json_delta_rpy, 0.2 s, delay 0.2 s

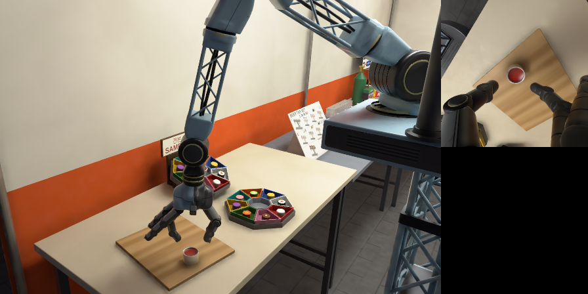R 452 437 98, 2 2 -100, 76 65 3, 65, tips 0 -45 176, 30 125 157, 0 43 178, -30 125 157. Camera -190 1100 717, 59 -73 -34, -77 -64 1

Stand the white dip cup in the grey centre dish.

{"arm": {"position": {"x": -0.8, "y": 0.5, "z": -18.5}}}
